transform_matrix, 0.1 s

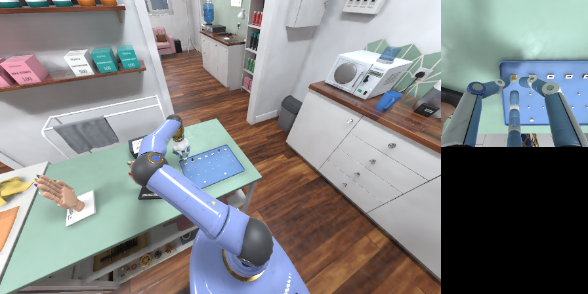R 608 71 66, 0 0 -100, -50 -87 0, 20, tips 0 -18 147, 15 9 147, -16 9 146. Base. Camera 13 117 732, 62 -30 -72, -43 -90 0
matrix: 0.867 -0.499 0.001 0.608 -0.499 -0.867 -0.003 0.071 0.003 0.002 -1.000 0.066; gripper: 0.020; thumb: 0.000 -0.018 0.147; index: 0.015 0.009 0.147; middle: -0.016 0.009 0.146
base: 0.000 0.000 0.000

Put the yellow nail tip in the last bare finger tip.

matrix: 0.867 -0.499 0.001 0.608 -0.499 -0.867 -0.003 0.071 0.003 0.002 -1.000 0.063; middle: -0.015 0.009 0.146
